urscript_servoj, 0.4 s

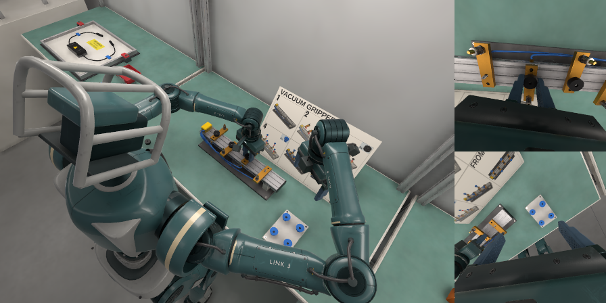R joints 119 71 -95 109 -74 108 -107, 386 -350 276, 0 0 -100, -55 -83 0, 110. L joints 89 -5 -94 67 -89 86 -123, 467 -98 97, 0 0 -100, 26 96 0, 25. Torso joints 418. Base. Camera -68 -392 923, 48 36 -80, 60 -80 0
servoj([2.0690, 1.2454, -1.6596, 1.9000, -1.2920, 1.8771, -1.8655]) # right
rq_move(0) # right
servoj([1.5522, -0.0917, -1.6408, 1.1681, -1.5598, 1.5002, -2.1476]) # left
rq_move(196) # left
set_torso([0.418])
set_base([0.000, 0.000, 0.0000])

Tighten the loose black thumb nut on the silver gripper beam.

servoj([1.5510, -0.0901, -1.6391, 1.1739, -1.5620, 1.4984, -2.7840]) # left
rq_move(164) # left
set_base([0.000, 0.000, -0.0002])
